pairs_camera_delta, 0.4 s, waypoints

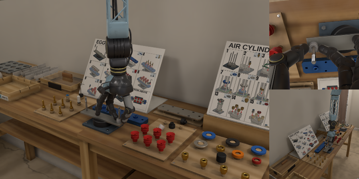R -60 104 1204, 0 93 36, -73 -25 64, 20, tips 0 -24 176, 30 95 176, 0 20 178, -30 95 176. Base. Camera 1381, -1 -93 -36

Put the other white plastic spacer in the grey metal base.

position x=-1 y=+0 z=+1 grip=+15 thumb thumb_x=+0 thumb_y=-7 thumb_z=+0 index index_x=+0 index_y=+21 index_z=-12 middle middle_x=+0 middle_y=+8 middle_z=+0 ring ring_x=+0 ring_y=+21 ring_z=-12 | base forward=+0 left=+0 turn_left=+0.1
